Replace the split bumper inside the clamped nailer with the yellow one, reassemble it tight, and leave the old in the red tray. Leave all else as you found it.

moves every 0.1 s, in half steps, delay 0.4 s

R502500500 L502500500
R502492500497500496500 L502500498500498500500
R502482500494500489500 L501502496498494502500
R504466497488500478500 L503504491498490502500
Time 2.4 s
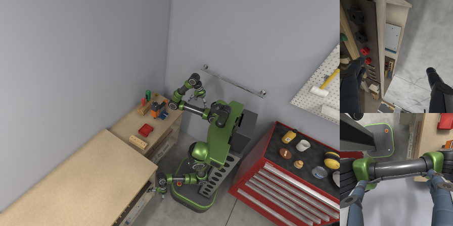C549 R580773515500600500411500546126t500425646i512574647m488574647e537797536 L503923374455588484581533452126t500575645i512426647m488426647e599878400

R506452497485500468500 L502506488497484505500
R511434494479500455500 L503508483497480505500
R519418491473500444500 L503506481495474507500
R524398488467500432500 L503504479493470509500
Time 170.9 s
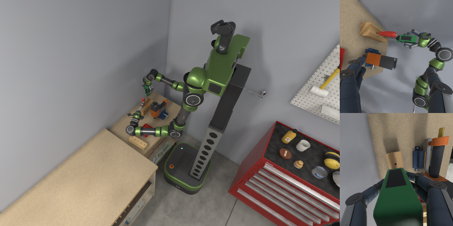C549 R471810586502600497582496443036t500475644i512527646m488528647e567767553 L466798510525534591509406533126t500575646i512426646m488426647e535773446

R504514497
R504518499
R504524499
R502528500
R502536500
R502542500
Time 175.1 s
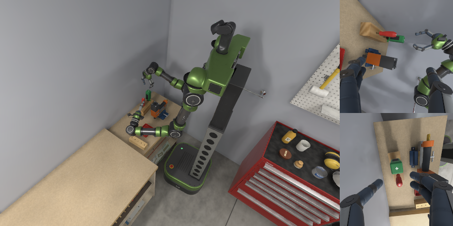C549 R471792585502600497582497443058t500462645i512537646m488537647e563765554 L466798510525534591509406533126t500575646i512426646m488426647e534773446

hold
hold
hold
hold
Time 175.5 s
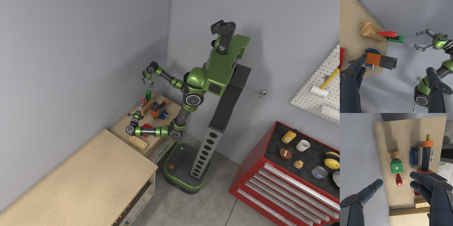C549 R471791585502600497582497443058t500462645i512537646m488537647e562765554 L466798510525534591509406533126t500575646i512426646m488426647e535773446

hold
hold
hold
hold
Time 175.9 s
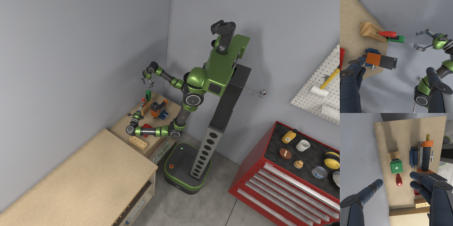C549 R471791585502600497582497443058t500462645i512537646m488537647e562765554 L466798510525534591509406533126t500575646i512426646m488426647e535773446

done
